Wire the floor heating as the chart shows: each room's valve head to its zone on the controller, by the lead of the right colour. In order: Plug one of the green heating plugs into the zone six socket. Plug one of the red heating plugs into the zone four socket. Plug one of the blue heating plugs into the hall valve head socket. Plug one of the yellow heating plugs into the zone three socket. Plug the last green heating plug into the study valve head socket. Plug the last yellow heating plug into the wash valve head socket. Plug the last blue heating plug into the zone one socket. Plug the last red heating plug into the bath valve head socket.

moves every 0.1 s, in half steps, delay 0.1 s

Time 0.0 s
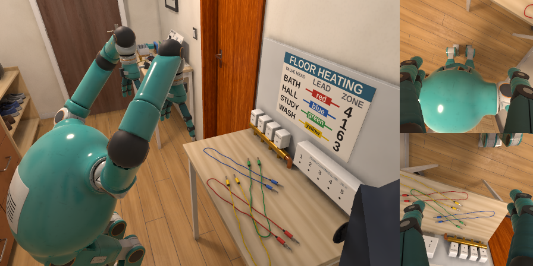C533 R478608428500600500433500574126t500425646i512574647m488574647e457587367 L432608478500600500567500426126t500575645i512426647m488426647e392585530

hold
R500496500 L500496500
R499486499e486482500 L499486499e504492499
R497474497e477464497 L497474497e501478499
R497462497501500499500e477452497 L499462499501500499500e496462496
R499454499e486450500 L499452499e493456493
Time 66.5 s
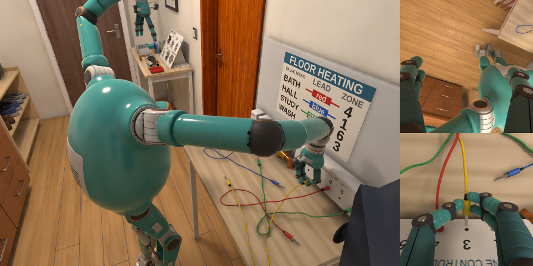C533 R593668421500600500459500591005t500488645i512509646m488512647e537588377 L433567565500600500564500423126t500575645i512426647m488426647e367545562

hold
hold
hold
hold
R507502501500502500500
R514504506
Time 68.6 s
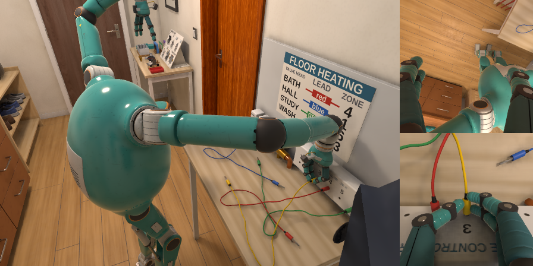C533 R602669425499600500459500591005t500488644i512509646m488512647e542592386 L432566565500600500564500423126t500575645i512426647m488426647e367545562

R517498508
R516498507
R510498504
R503498503
R500500500
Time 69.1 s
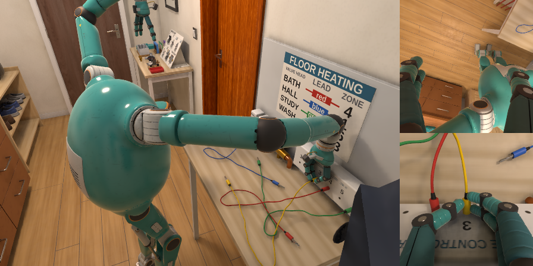C533 R603669425499600500459500591005t500488644i512509646m488512647e542592387 L432567565500600500564500423126t500575645i512426647m488426647e367545562

R499500499
hold
hold
Rt500517492
R500496500t500512494i500492496m500490495
R493486499500498500500t500500499i500502499m500500498
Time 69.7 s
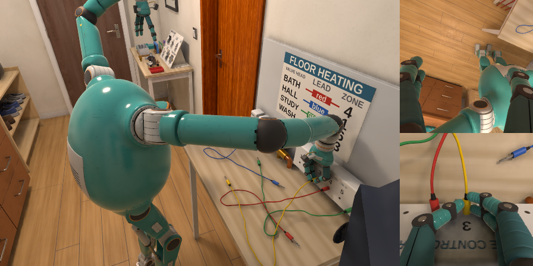C533 R603668425500600500459500591005t500488644i512509646m488512647e542592386 L433567565500600500564500423126t500575645i512426647m488426647e367545562

R482474496500494500500t500493501i500509501m500506500
R458464497500482500500t500490502i500511502m500509501
R436464507500468500500
R428476533500462500500m500503500
R428490555500460500500t500499500m500501500
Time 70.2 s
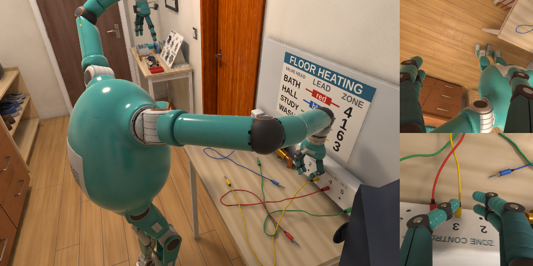C533 R592661426501600500444500583021t500480646i512518647m488519647e538587379 L433567565500600500564500423126t500575645i512426647m488426647e367545562

R427498571499458501500e501488507
R430502579500458503500
R439506584501460501500
R448508586500460500500
R452510593500458500500
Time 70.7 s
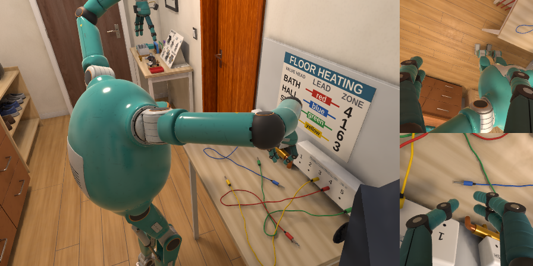C533 R574661446501600500417501556022t500480646i512519647m488519646e538585381 L433567565500600500564500423126t500575645i512426647m488426647e368545562

R456514595500458503500
R463528588501458501500e526516568
R471546578500456500500e521520566
R480566559500460500500
R489580540500466500500
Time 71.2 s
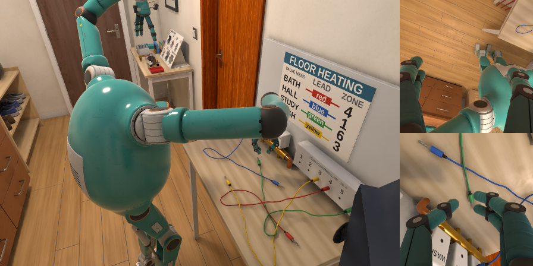C533 R564669470500600500402500518022t500480646i512519647m488519646e545590398 L433566565500600500564500423126t500575645i512426647m488426647e367545562

R500566525500476500500
R507540518501488499500
R507518510501496499500
hold
R500500500
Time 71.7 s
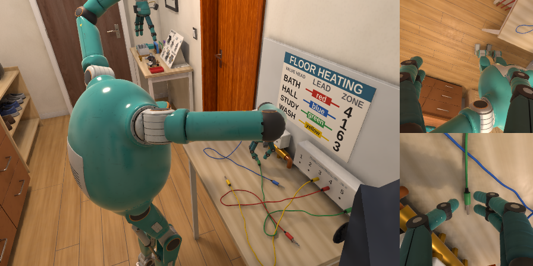C533 R564682475500600500400500503022t500480646i512519647m488519646e548598407 L433567565500600500564500423126t500575645i512426647m488426647e367545562

hold
R500504500
R499524501501500501500
R499544501
R500550503
R501544501
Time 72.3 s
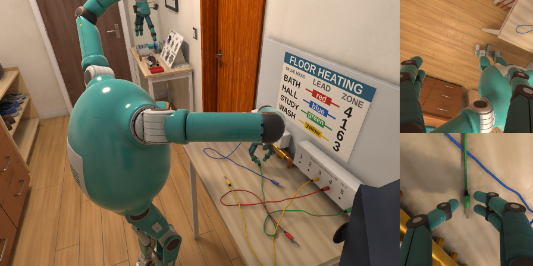C533 R564687476500600500400500503022t500480646i512519647m488519646e548601408 L433567565500600500564500423126t500575645i512426647m488426647e367545562

R501526501
R500510500
Rt500504500i500495500m500495500
hold
Rt500505500
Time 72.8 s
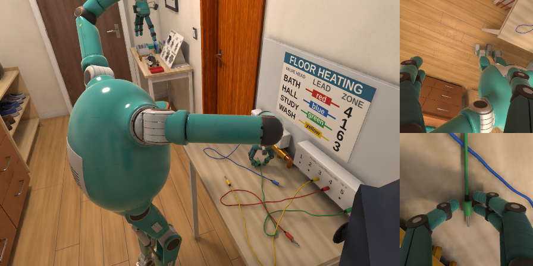C533 R564692476500600501400500503021t500480645i512518646m488518646e548604409 L432567565500600500564500423126t500575645i512426647m488426647e367545562

Rt500505500i500495500m500495500
Rt500505500i500495500m500495500
Rt500505500m500495500
Rt500505500i500495500m500498500
Rt500501500i500495500m500501500
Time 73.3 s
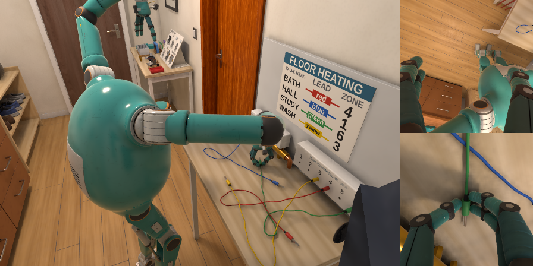C533 R564692476501600501400501503010t500484646i512511646m488512647e548604409 L433567565500600500564500423126t500575645i512426647m488426647e367545562

Ri500498500
R494506500t500507497i500497498m500494498
R494496500t500513495i500494497m500490496e501490504
R496486501t500517493i500491496m500488496
R500478503t500515494
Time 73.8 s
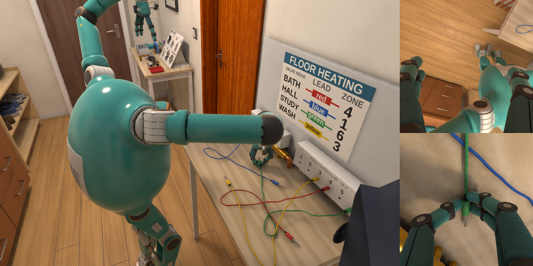C533 R564692476500600500400500503007t500486645i512509646m488511646e548603409 L433567565500600500564500423126t500575645i512426647m488426647e368545562

R499482501
R499492499i500490496m500488495
hold
hold
hold
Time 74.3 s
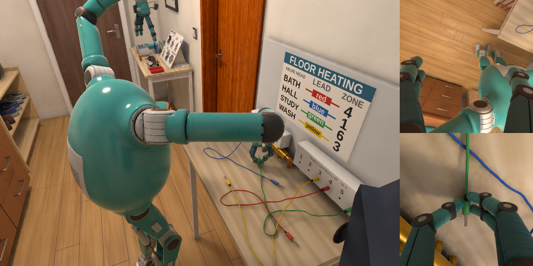C533 R564688476500600500400500503006t500487645i512509646m488511647e548601409 L433566565500600500564500423126t500575645i512426647m488426647e367545562

R497482506499512501500t500518492i500487494m500485494
R494462511500528500500t500519491i500486494m500484493
R492442517500544500500
R489432520500556500500
R480434528500564500500
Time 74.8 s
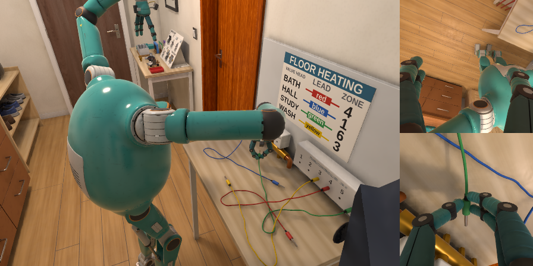C533 R563681478500600500402500522005t500488645i512509646m488511647e548598409 L433566565500600500564500423126t500575645i512426647m488426647e367545562

R476446538500566500500
R470468552499566501500e500482545
R470486561499566501500
R495498559500562500500
R521500552500554500500
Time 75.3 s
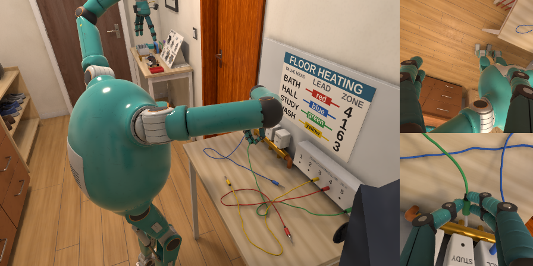C533 R556669490500600500433500574005t500488645i512509646m488511647e548592418 L433566565500600500564500423126t500575645i512426647m488426647e367545562

R534500537500538500500
R531502523500518500500
R520502511501506499500
hold
R501500499
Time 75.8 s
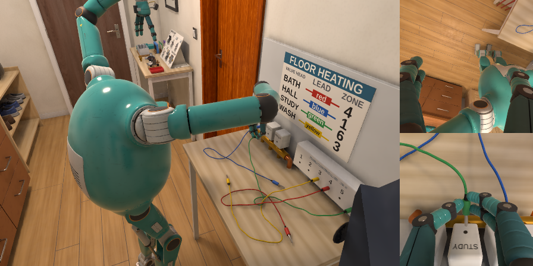C533 R562669499500600500458500591005t500488645i512509646m488511647e547595428 L433567565500600500564500423126t500575645i512426647m488426647e367545562

hold
hold
hold
R508498503499500501500
R518498507499502501500
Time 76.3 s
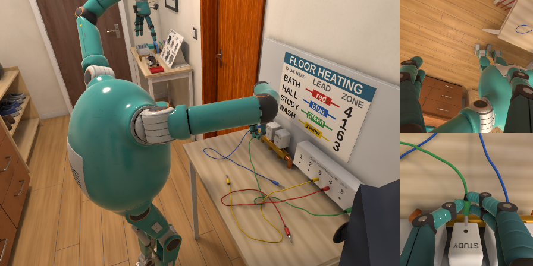C533 R563669499500600500458500591005t500488645i512509646m488511647e547595427 L433567565500600500564500423126t500575645i512426647m488426647e367545562

R521498510
R518500507
R511500503
hold
hold
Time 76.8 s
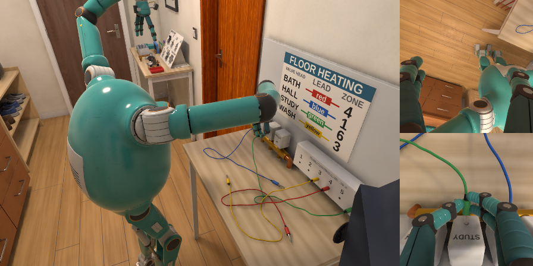C533 R567668501500600500458500591005t500488645i512509646m488511647e547596430 L433567565500600500564500423126t500575645i512426647m488426647e367545562

R507498504
R516496507
R520498508
R523498508
R524500510
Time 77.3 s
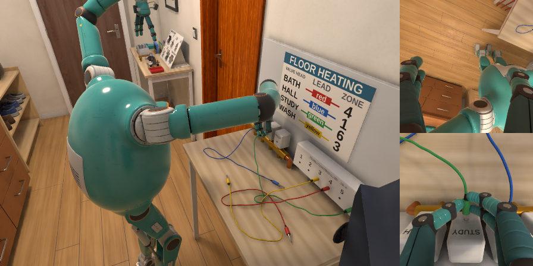C533 R569668502499600499458500591005t500488645i512509646m488511647e547596432 L432567565500600500564500423126t500575645i512426647m488426647e367545562

R525498511501502499500
R528498511
R527498510e494496517
R520498508
hold
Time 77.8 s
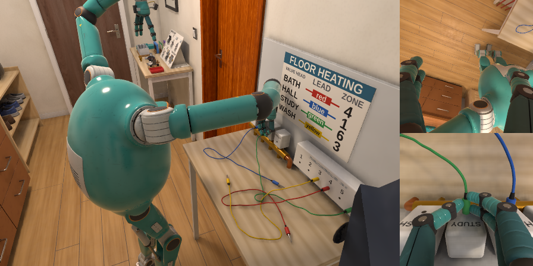C533 R573668504499600499459500591004t500488645i512508646m488511647e546597436 L432566565501600500564500423126t500575645i512426647m488426647e367545562

R510500504t500516492i500488494m500486494
R504500501t500512495i500491496m500489496
R499500499t500508497i500495498m500493497
R494500497t500505498i500497499m500495498
hold
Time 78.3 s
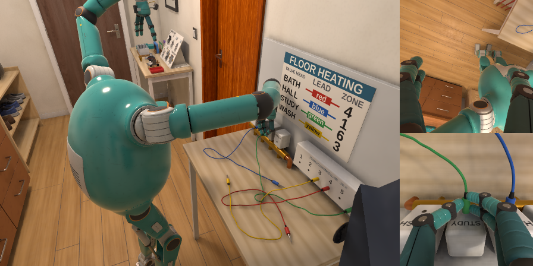C533 R573668503500600500459500591005t500487645i512509646m488511647e546596435 L433567565500600500564500423126t500575645i512426647m488426647e367544562

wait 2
R499500499t500505498
R500500500t500502499i500501499m500498499
R501498501t500497500i500506500m500504499
Ri500506500
R500492500t500493500i500510501m500508500
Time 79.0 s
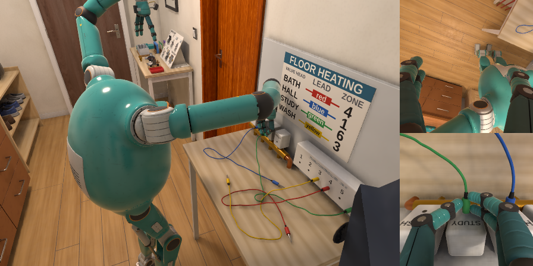C533 R573668503500600500459500591011t500485645i512513646m488514646e546596435 L433567565500600500564500423126t500575645i512426647m488426647e367544562

R496486499500498500500i500507500m500506500
R477474492500488500500t500497500i500504500
R456466479500476500500m500501500
R440470455500464500500
R433482431500456500500e507472417
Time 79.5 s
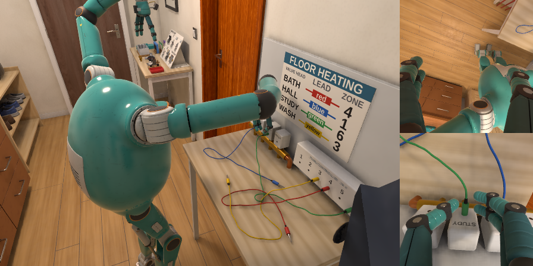C533 R566662500500600500448500585022t500480646i512519647m488519646e546593431 L433567565500600500564500423126t500575645i512426647m488426647e367544562

R433498417499454501500e503478409
R433510414499452501500e497486409
R436524417500452503500e493496417
R439536417500454503500e490500422
R440544418499456501500
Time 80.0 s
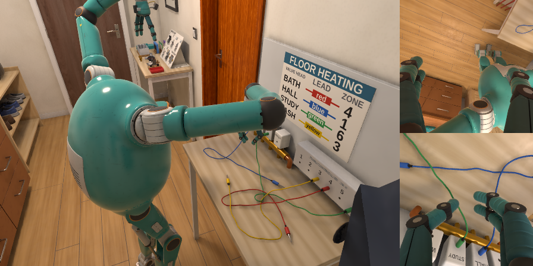C533 R548664478500600500416500555022t500480646i512519647m488519647e547588407 L433566565500600500564500423126t500575645i512426647m488426647e367545562

R443544424499456501500
R443546424499456501500
R440546421500456500500
R443546424500458500500
R449542432499460501500
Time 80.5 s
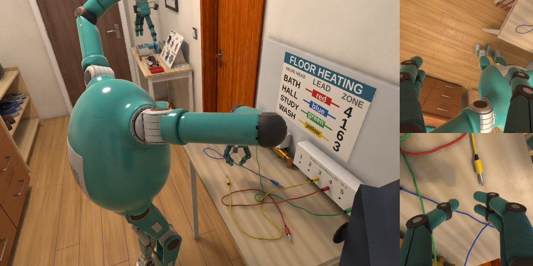C533 R532676456501600500401500516022t500480646i512519647m488519647e543590389 L433567565500600500564500423126t500575645i512426647m488426647e367545562

R460532449499470501500
R474520466500482500500
R486508483500490500500
hold
R500500500
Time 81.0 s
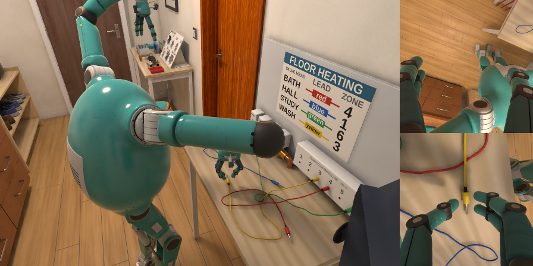C533 R525682446500600500400500495022t500480646i512519647m488519647e539591380 L433567565500600500564500423126t500575645i512426647m488426647e367545562

hold
R501504501
R501522501
R500540500500502503500
R500544500
